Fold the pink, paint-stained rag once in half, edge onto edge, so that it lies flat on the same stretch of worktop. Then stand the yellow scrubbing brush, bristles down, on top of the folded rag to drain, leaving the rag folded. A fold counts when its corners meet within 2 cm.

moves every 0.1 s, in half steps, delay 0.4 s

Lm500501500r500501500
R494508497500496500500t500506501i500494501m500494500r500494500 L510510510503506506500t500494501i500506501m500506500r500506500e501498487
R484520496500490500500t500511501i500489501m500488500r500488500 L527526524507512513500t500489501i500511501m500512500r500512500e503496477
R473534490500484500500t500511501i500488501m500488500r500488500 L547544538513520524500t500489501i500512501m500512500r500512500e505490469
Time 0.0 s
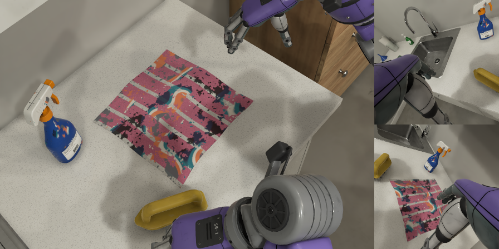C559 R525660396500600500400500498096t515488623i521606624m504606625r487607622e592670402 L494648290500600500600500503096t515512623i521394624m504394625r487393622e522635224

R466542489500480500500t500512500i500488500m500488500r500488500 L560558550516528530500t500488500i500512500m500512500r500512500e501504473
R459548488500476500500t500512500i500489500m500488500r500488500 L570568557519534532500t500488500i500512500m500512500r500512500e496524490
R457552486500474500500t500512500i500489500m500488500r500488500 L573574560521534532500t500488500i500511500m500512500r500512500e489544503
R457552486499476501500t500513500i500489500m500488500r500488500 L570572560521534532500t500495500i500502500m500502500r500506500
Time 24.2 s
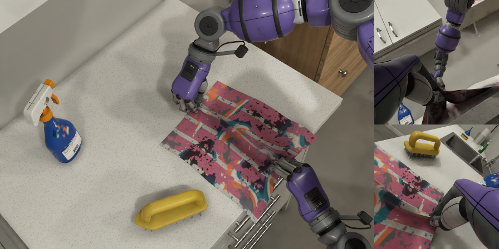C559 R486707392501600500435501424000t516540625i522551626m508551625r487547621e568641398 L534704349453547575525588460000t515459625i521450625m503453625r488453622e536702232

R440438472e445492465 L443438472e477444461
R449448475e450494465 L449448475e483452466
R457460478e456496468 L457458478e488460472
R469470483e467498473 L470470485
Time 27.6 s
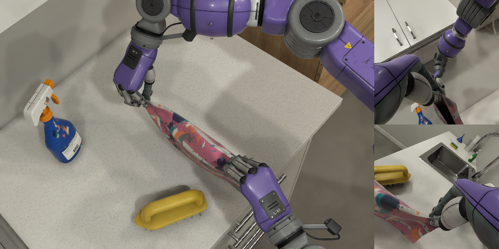C559 R461679379501600500435500424000t515540625i522551626m508551625r487547621e545635382 L510675336453547575525588460000t514459625i521451625m503452626r488453622e524678216

hold
hold
hold
hold
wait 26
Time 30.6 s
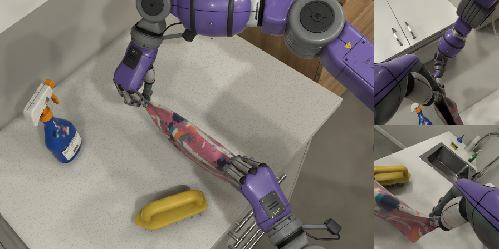C559 R461679379501600500435500424000t515540625i522551626m508551625r487547621e545635382 L510675336453547575525588460000t514459625i521451625m503452626r488453622e524678216

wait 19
R507506510499500501500 L507510510
R516514521 L517520522
R529526539497500503500 L529532539497500500500
R537534551497500506500 L536540549496500499500e505526555
R544536558496500507500 L540540556494500497500e505522564
R547534560493500507500 L543536559494500497500e506518568
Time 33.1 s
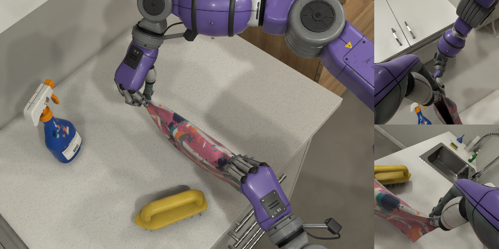C559 R462680380500600499435500424000t515540625i522551626m508551625r487547621e546635383 L511676337453547575525588460000t514459625i521451625m503452626r488453622e524679217

R547534560490500507500 L544534558493500496500e510516569
R546534559490500507500 L541536555493500496500e522532563
R546540556490500507500 L541542552491500494500e534554556
R543544553492500509500 L539546549491500494500e546568551
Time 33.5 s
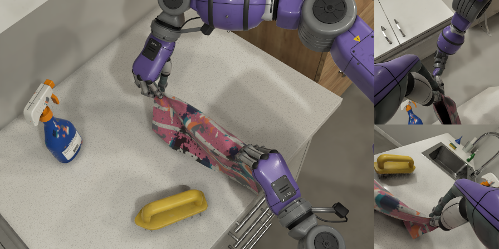C559 R470686390496600497435495424000t515540625i522551626m508551625r487547621e553639389 L518684348454550573526587457000t514459624i521451625m503452626r488453622e525684227

R543550551492500509500 L539552546491500494500e554572548
R540550548490500507500 L537554545493500496500e561568543
R540554548490500507500 L537556545493500496500e568566542
R539552546492500509500 L534554542493500496500e570560538
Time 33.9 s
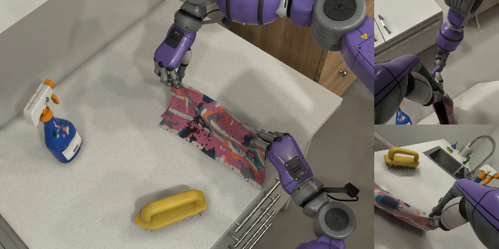C559 R479694402491599490435486425000t515540625i522551626m508551625r487547621e561645395 L527692359455555570529583453000t514458624i521451625m503452626r488453622e529691240

R536548541493500507500 L533552538493500496500e567552532
R530538535494500506500 L527544532e558540526
R521528524 L520532522497500497500e540524519
R516522515499500501500 L516524515
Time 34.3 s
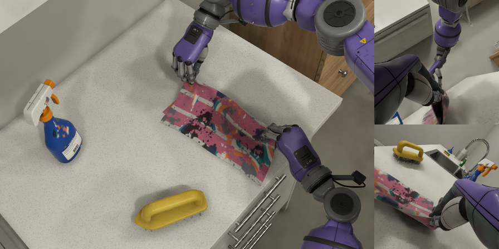C559 R486704412485597483436478426000t515540625i522551626m508551625r487547621e564651397 L534703368457561567532579448000t514458624i521451625m503452626r488453622e541705250

R509510506 L509512508
hold
R500500500
hold
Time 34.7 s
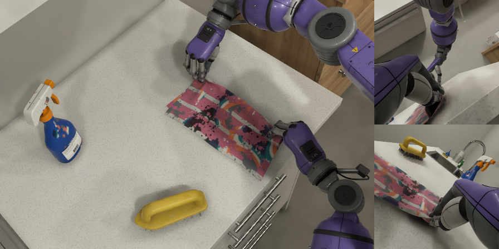C559 R492712418482596480437473427000t515540625i522551626m508551625r487547621e562658397 L539712374459564565534577446000t514458624i521451625m503452626r488453622e553713256

hold
hold
hold
hold
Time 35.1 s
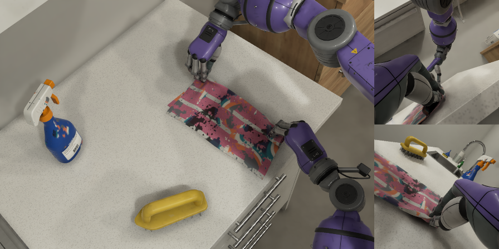C559 R493712419482596480437473427000t515540625i522551626m508551625r487547621e562659397 L540713375459564565534577446000t514458624i521451625m503452626r488453622e554714257

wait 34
Rt505542476i496474487
Rt503530485i498484492m497493495r500504501
Rt501507496i499502499m497504499r500511501
Rt500493499i500506499m497511500r500515500
Rt501491500i502512500m498512501r500512500
Rt501489500i501513499m498510501
Rt500494500i500508500m499504500
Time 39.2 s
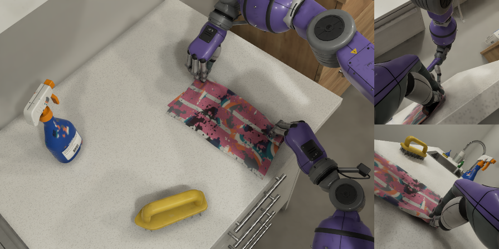C559 R493712419482596480437473427000t515540625i521550626m507551625r487548621e562660396 L540713375459564565534577446000t514458624i521451625m503452626r488453622e554714257

Rt500499500i500502500m500501500
Ri500498500m501499500
hold
Ri500499500m500499500
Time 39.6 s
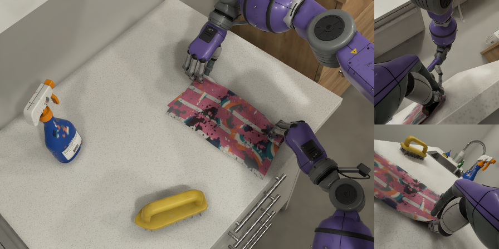C559 R493712419482596480437473427015t515532624i521561625m504562625r487562622e562660396 L540713375459564565534577446000t514458624i521451625m503452626r488453622e554714257

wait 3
R500498500t500499500i500501500m500501500r500501500
R501492501t500494500i500506500m500507500r500507500
R500482503t500488500i500512500m500512500r500511500
R500468503t500484500i500516500m500516500r500514500
R497458500499502499500t500482500i500518500m500517500r500517500
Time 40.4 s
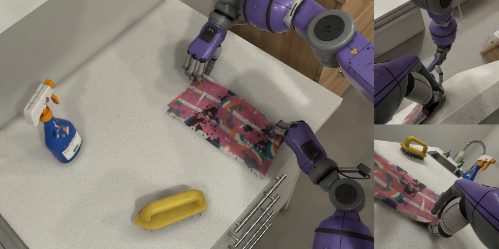C559 R493712419482596480437473427016t515531624i521562625m504562625r487563622e562660396 L540713375459564565534577446000t514458624i521451625m503452626r488453622e554714257

R493464496501506496500t500483500i500516500m500516500r500517500
R484478487507510493500t500489500
R479492482511514491500
R473500479513518490500
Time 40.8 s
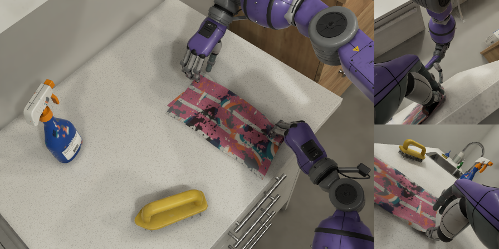C559 R493708419482596480437473427043t515518624i521576625m504576625r487575622e563658397 L540713375459564565534577446000t514458624i521451625m503452626r488453622e554714257

R470504476513520490500
R469506475513518490500
R472508478513518490500
R473508479513518490500
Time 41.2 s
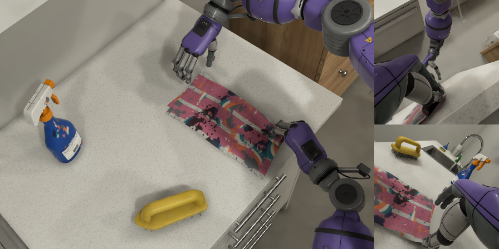C559 R489704416486598486430480431069t515505625i521589625m504589625r487590622e568653399 L540713375459564565534577446000t514458624i521451625m503452626r488453622e554714257

R477508480513516490500
R480510483511514491500
R484518487507510496500
R487524490
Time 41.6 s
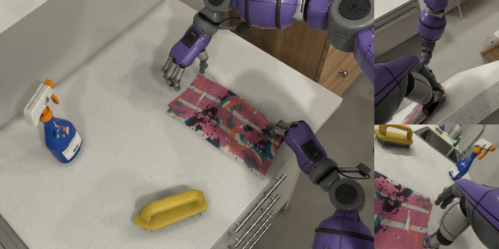C559 R484705412492600497420492440070t515504624i521589625m504589625r487590622e570651400 L540713375459564565534577446000t514458624i521451625m503452626r488453622e554714257

R494524494
R499518499
hold
hold
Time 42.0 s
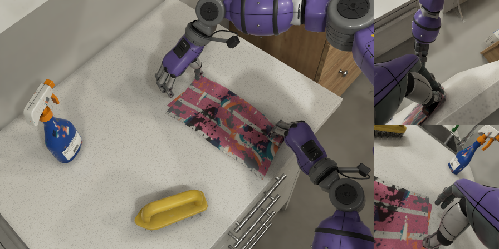C559 R480708409497600504415500447070t515504624i521589625m504589625r487590622e569650399 L540713375459564565534577446000t514458624i521451625m503452626r488453622e554714257

hold
hold
R499502501
R497506503
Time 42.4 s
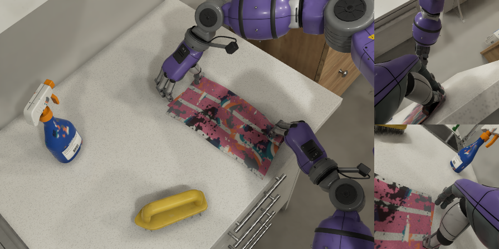C559 R479711409497600504415499447070t515504624i521589625m504589625r487590622e568651399 L540713375459564565534577446000t514458624i521451625m503452626r488453622e554714257

R496510501
R499512501
R499512501
R500512500
R500510500
R500508500
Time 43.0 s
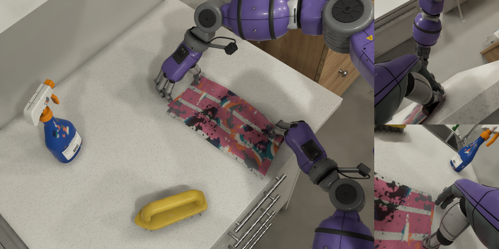C559 R479713409497600504415499447070t515504624i521589625m504589625r487590622e567651399 L540713375459564565534577446000t514458624i521451625m503452626r488453622e554714257

R499506501
R500506500
R500506500
hold
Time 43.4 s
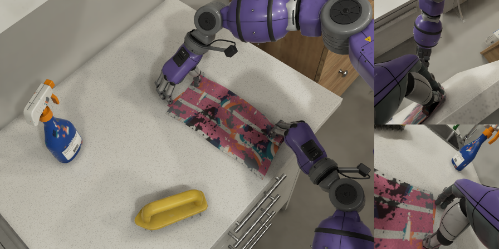C559 R479715409497600504415499447070t515504624i521589625m504589625r487590622e567652399 L540713375459564565534577446000t514458624i521451625m503452626r488453622e554714257

hold
R501506501501500499500
R500506500501500496500
R501506499t501501500
hold
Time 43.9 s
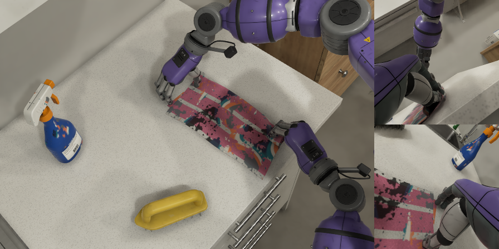C559 R479715409497600504415499447071t515503624i521589625m504589625r487590622e566652398 L540713375459564565534577446000t514458624i521451625m503452626r488453622e554714257

R501508501
hold
hold
hold
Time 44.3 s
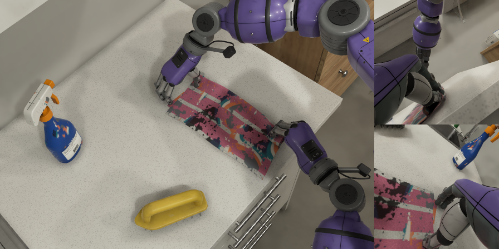C559 R479715409498600505415501447070t515504624i521589625m504589625r487590622e566652398 L540713375459564565534577446000t514458624i521451625m503452626r488453622e554714257

Rt500501500
Rt500500501i500501501r500501500
R503508503501498499500t500494500i500508500m500507500r500506500
R506508506501496499500t500490500i500512500m500510500r500508500
R509508508501496499500t500489499i500513499m500508500
R509506508500496497500t500491499i501510499m500503500
R507506507500496497500t500494499
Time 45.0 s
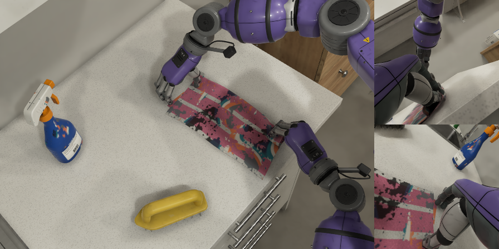C559 R479715409498600504415501447070t515504625i521589626m504590625r487590622e566652398 L540713375459564565534577446000t514458624i521451625m503452626r488453622e554714257

R504508504501496499500t500501500i500501500r500498500
Rt500511502i500493501m500496500r500496500
Rt500521502i499487502m500493500
R503508503t501527502i500484503m500491501
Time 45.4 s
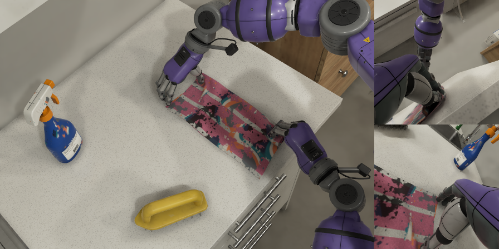C559 R480715410498600504417501445093t515493624i521602625m504599625r487598622e566652398 L540713375459564565534577446000t514458624i521451625m503452626r488453622e554714257

R503508503t501521501i500488502r500498500
Rt501509500i500494500m500497500r500497500
Rt500498499i500499499r500497500
Rt500494499i500501499m500501500r500496500
